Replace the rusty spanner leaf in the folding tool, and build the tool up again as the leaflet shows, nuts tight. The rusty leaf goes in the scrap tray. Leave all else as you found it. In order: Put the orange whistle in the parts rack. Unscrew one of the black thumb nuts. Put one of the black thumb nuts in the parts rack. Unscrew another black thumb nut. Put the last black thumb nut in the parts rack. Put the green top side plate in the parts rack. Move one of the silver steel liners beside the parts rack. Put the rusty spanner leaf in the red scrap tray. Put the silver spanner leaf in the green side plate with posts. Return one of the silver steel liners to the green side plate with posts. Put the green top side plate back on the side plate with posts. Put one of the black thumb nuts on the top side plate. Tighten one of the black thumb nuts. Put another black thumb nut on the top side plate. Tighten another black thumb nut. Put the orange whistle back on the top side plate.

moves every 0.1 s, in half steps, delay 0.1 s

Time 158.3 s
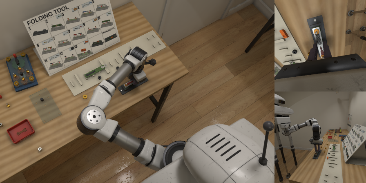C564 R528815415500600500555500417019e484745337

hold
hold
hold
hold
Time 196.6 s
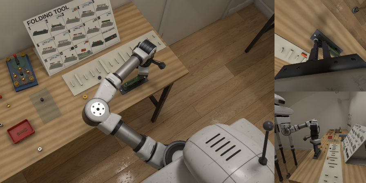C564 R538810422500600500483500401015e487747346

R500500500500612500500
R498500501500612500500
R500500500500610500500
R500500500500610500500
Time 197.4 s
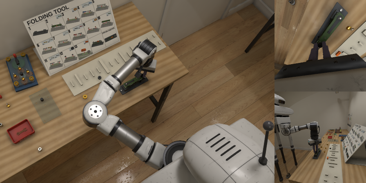C564 R538810421500600500404500527015e486756347

R498498501500610500500e499518503
R497498499500610500500
R497498499500612500500
R497498499501612502500
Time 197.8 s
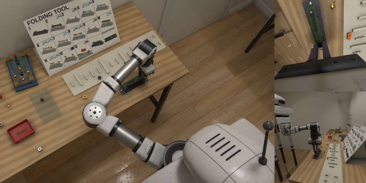C564 R537810421501600500465500594015e486760347

R498500501501610502500
R498500501500610500500
R498500501500612500500
R498498501501612502500
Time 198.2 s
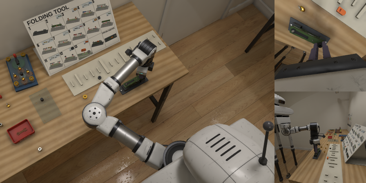C564 R537810421501600500536500593015e486762348

R498500501501612502500
R498500501500612500500e501512504
R498500501500610500500
R498500501501610502500
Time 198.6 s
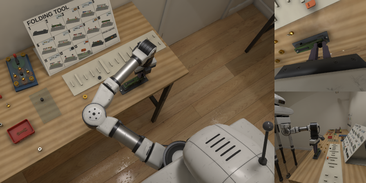C564 R537811421501600500593499536015e486764348

R500498500503612501500
R501498502501604502514
R501498502500566500507
hold
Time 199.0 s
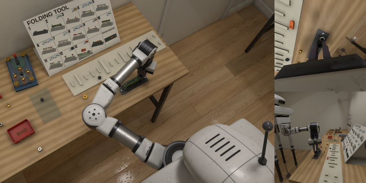C564 R537811422500600500592500461015e486765348

hold
R500500500501492502500
R500502500501454502500
R499500498500412500500e500500500
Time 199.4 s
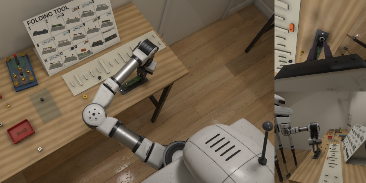C564 R537810422500600500593500463022e486765348

R499500498500392500500
R500500500500388500500
R500500500500388500500
R500498500500390500500
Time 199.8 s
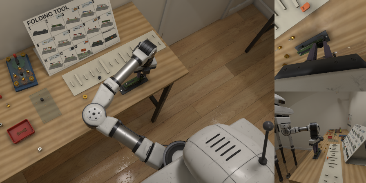C564 R537810421500600500591500540022e486764348

R500500500500390500500
R500500500500388500500
R498500501500388500500e499496498
R498500501502388499500
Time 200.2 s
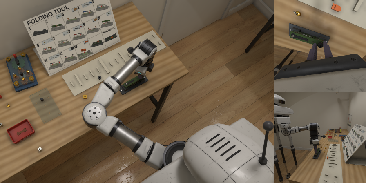C564 R537810421499600500532500595022e486761348

R501500502502388499500
R503500501500390500500
R502502499499390498500
R499502498500388500500
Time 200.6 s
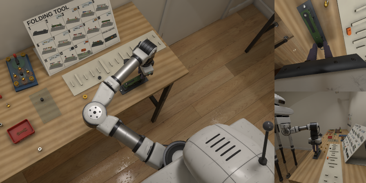C564 R537810421500600500451500587022e486760348

R497500499500388500500
R500500500500390500500e499494496
R500500500500388500500
R500500500500388500500
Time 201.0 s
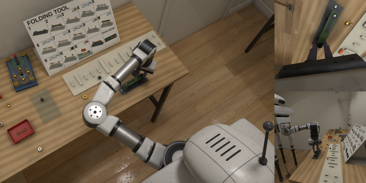C564 R538811421500600500403500522022e486757347

R500500500500388500500
R500500500500390500500
R500500500500390500500
R500500500500388500500
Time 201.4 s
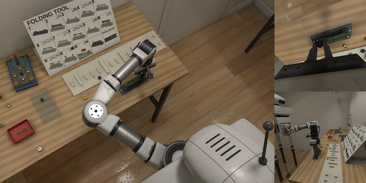C564 R538811421500600500418500443022e486754346

R499498498500388500500
R500498500500388500500e504482499
R500500500500390500500
R500502500500398500500
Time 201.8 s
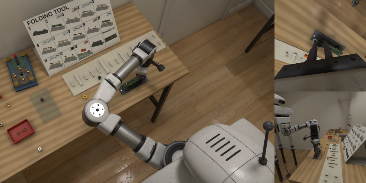C564 R538811422500600500498500400022e487748346

R500500500500434500500
hold
hold
R500500500500500500478
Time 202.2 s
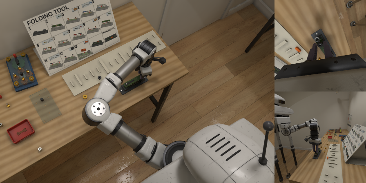C564 R537811422500600500527500404022e488746345

hold
hold
hold
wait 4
R500500500500546500500
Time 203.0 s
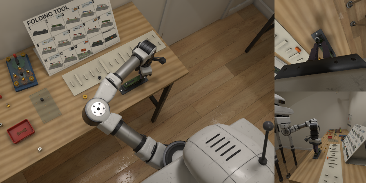C564 R538810422500600500527500404015e488746345

R500500500500594500500
R500500500500610500500e495528504
R500500500500610500500
R498500501500612500500
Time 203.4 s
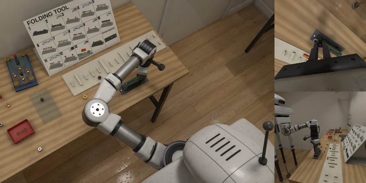C564 R538811421500600500473500404015e487750346

R500500500500612500500
R499500498500612500500
R499500498500612500500
R500500500500610500500
